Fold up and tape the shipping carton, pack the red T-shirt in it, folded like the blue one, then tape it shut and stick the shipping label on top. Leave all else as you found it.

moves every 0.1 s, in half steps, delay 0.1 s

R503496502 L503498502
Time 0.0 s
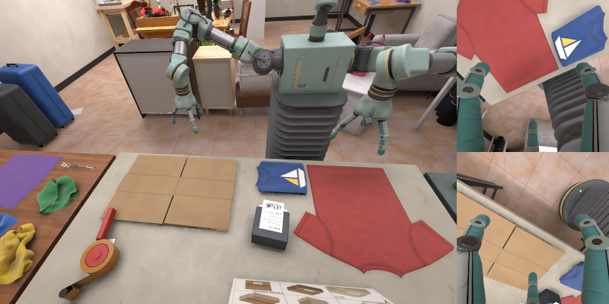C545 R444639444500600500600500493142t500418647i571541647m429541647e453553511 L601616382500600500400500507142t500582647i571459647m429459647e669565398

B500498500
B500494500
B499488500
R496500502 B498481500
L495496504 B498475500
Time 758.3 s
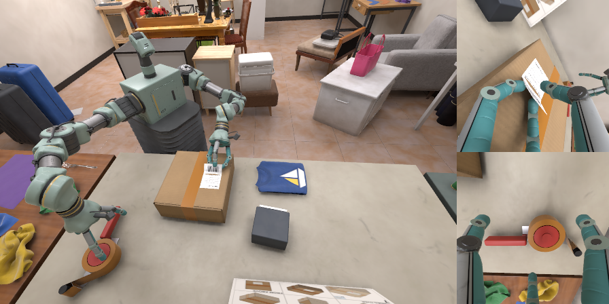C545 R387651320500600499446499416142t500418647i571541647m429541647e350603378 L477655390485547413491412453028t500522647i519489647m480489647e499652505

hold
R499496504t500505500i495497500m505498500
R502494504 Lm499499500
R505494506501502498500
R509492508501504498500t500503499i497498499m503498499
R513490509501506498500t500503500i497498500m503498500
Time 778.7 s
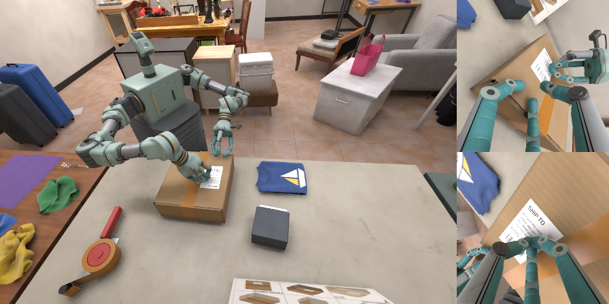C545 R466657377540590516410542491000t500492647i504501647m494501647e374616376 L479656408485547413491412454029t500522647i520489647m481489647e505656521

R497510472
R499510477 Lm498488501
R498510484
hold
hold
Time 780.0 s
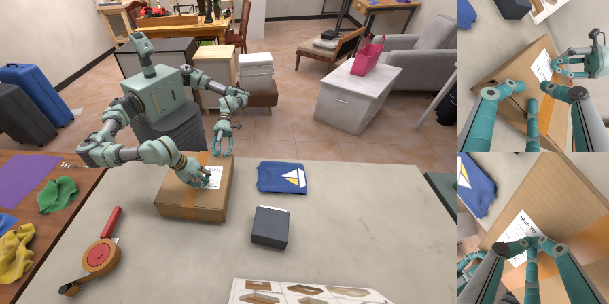C545 R466657372539590516409541491000t500493646i505501647m495501647e374616376 L479656408485547413491412454030t500522647i519487647m480487647e505656521

R495456507 L500472517
R493446507 L504460519m499492501
R489442505 L505454518i501504500m500497500
R486444503 L506454516i501507500m501508500
R486448503 L505460513503500499500i501506499m501511499
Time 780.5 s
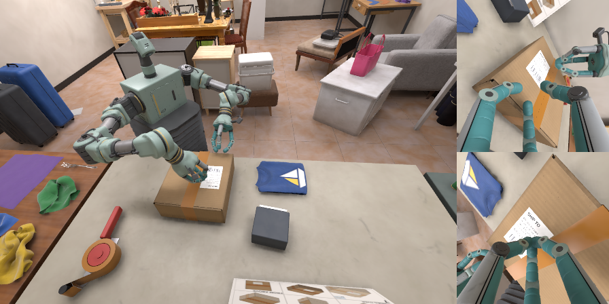C545 R464648372539591516409541491000t500493646i505501647m495501647e374611377 L480650410485547413492412453036t500522647i519484647m480478648e507652522

R489464505 L505470511
Lm501505499
Li500501500
hold
hold
R491482503t500520488i473486477m527486477 L503486507503500499500t500508500i507496500m493496500
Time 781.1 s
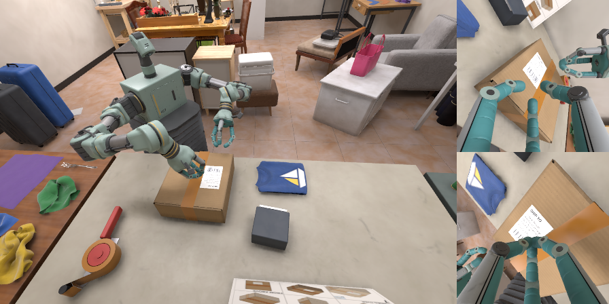C545 R463643372539591516409541491000t500493646i505501647m495501647e373608378 L481646412485549414491413452029t500522647i519489647m480488647e508648523

R483468503t500486505i506505502m495505502 L506476509506500499500t500517500i515492500m486492500
R473456504t500442505i550530505m450530505 L511466512507500500500t500524500i521488500m479488500
R468456505t500432502i560536502m440536502 L513466513507500500500t500526500i524486500m476487500
R462456506t500448497i553531498m447531498 L515468513510500500500t500526500i524486500m475486500
R459458506t500471493i531518492m469518492 L517468511508500498500t500526500i524486500m475486500
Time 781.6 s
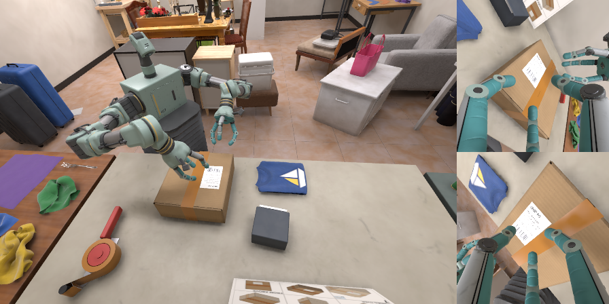C545 R458636372540590516409541491104t500435652i550529654m450529654e369604378 L483641413485552416491415448083t500550647i542476647m458476647e509641523

R455458506 L519470511510500500500t500527499i524486499m476486499
R452460506 L519470511508500498500t500516500i517490499m483490499
R447462507 L522472510508500498500t500508500
R441464508t500500499 L524474511510500500500t500505500
R437468508t500501500 L527478511510500500500t500503499
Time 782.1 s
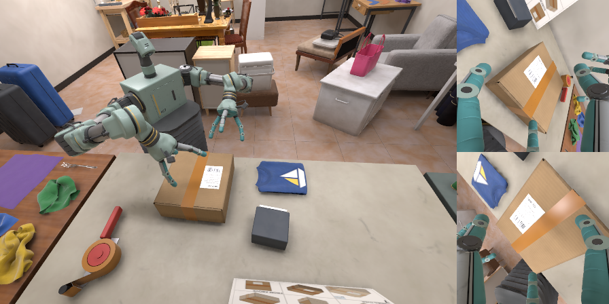C545 R448628373540590516409541491142t500416647i571541647m429540647e360601378 L487635415485558420491419443142t500580647i571459646m429459647e510633523

R437470508 L525480510510500500500
R439476507t500501500 L524484507507500500500
R444478508 L523486506506500499500
R454484507 L520490506504500501500
R462486506 L515492506504500501500
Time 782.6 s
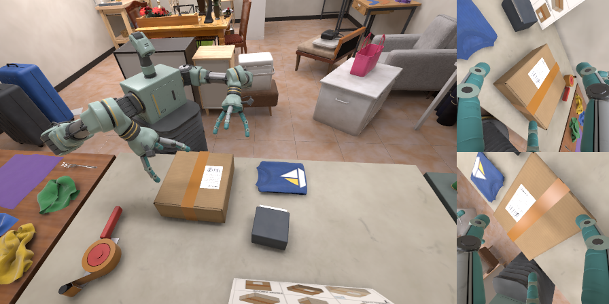C545 R437623374540590516409541491142t500418647i571541647m429541647e352601379 L492632416485563424491422438142t500582646i571459646m429459647e510628523

R472490505 L511494505503500499500
R481492504 L507496505
L502498504501500498500
L502498504
hold
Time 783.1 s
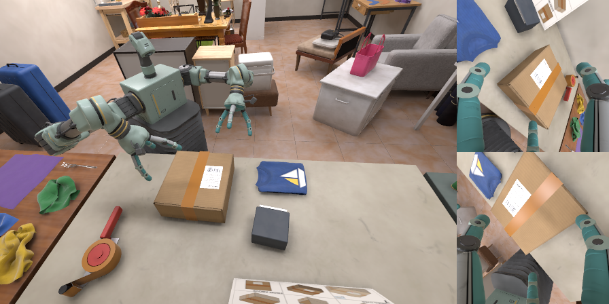C545 R431622374540590516409541491142t500418646i571541647m429541647e347601379 L495632417485564425490424436142t500582646i571459646m429459647e510627523

hold
hold
hold
hold
hold
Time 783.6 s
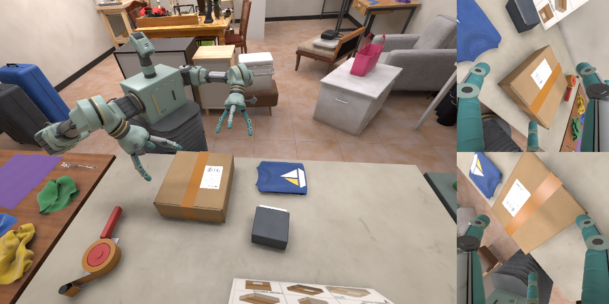C545 R431622374539591516409541491142t500418646i571541647m429541647e347601379 L495632417485565425490424436142t500582646i571459646m429459647e510626523

hold
hold
hold
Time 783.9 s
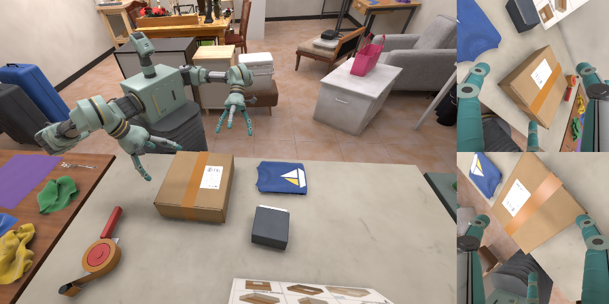C545 R431622374539591516409541491142t500418646i571541647m429541647e347601379 L495632417485565425490424436142t500582646i571459646m429459647e510626523

hold
hold
hold
hold
hold
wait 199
done
